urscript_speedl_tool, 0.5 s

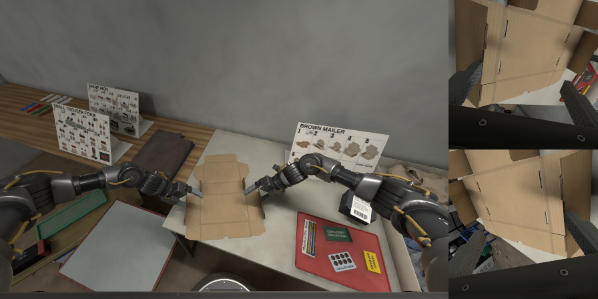R 142 706 358, -63 78 -4, 78 63 6, 105. L -145 706 336, 63 78 4, 77 -63 6, 105. Base. Head 0 48. Camera 1619, 0 74 67, 100 0 0

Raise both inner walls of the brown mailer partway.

speedl(in_tool([-0.104, 0.115, -0.022, -0.76, 0.06, -0.03]), a=5) # right
rq_move(12) # right
speedl(in_tool([-0.104, -0.115, -0.020, 0.75, 0.06, 0.02]), a=5) # left
rq_move(12) # left
set_base([0.000, 0.000, 0.000])
set_head([0.00, 0.00])
